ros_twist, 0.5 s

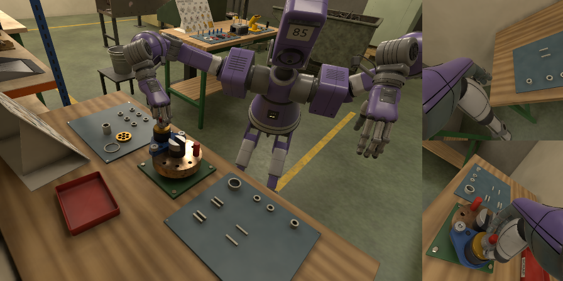R 510 -335 157, 0 0 -100, 55 84 0, 24, tips 15 27 124, 24 66 125, 6 66 125, -10 42 56. L 487 240 256, 0 0 -100, -100 0 0, 96, tips 15 12 123, 21 -106 124, 4 -106 125, -13 -107 122. Base. Camera 1112 23 604, -77 -23 -60, -34 94 8

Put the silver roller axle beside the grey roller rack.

right_twist: {linear: {x: 0.001, y: 0.000, z: 0.007}, angular: {x: 0.00, y: 0.00, z: 0.26}}
right_gripper: {position: 0.009}
right_thumb: {thumb_x: 0.000, thumb_y: 0.000, thumb_z: 0.000}
right_index: {index_x: 0.000, index_y: 0.000, index_z: 0.000}
right_middle: {middle_x: 0.000, middle_y: 0.000, middle_z: 0.000}
right_ring: {ring_x: 0.000, ring_y: 0.000, ring_z: 0.000}
left_twist: {linear: {x: 0.000, y: 0.000, z: 0.000}, angular: {x: 0.00, y: 0.00, z: 0.00}}
left_gripper: {position: 0.096}
left_thumb: {thumb_x: 0.000, thumb_y: 0.000, thumb_z: 0.000}
left_index: {index_x: 0.000, index_y: 0.000, index_z: 0.000}
left_middle: {middle_x: 0.000, middle_y: 0.000, middle_z: 0.000}
left_ring: {ring_x: 0.000, ring_y: 0.000, ring_z: 0.000}
cmd_vel: {linear: {x: 0.000, y: 0.000}, angular: {z: 0.000}}
